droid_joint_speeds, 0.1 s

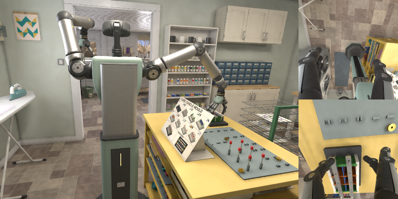R joints 17 123 -94 83 -14 37 -10, 70 -811 963, 4 -2 -100, 1 100 -2, 74, tips 0 -44 145, 23 87 141, 0 47 147, -23 103 129. L joints 161 17 -145 85 -84 66 -143, 507 226 1363, 0 0 -100, 0 -100 0, 126, tips 0 76 145, 23 -74 147, 0 -74 147, -23 -74 147. Torso joints 785. Base. Camera -1123 62 1432, 94 -23 -26, -23 -97 3

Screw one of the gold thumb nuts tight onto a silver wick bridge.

[0.01, 0.01, -0.01, 0.01, 0.01, 0.00, 0.00, 0.00, 0.000, 0.024, 0.011, 0.000, 0.000, 0.000, 0.000, 0.000, 0.000, 0.000, 0.000, 0.000, 0.01, 0.01, 0.01, 0.02, 0.00, -0.01, 0.01, 0.00, 0.000, 0.000, 0.000, 0.000, 0.000, 0.000, 0.000, 0.000, 0.000, 0.000, 0.000, 0.000, 0.000, 0.000, 0.000, 0.00]
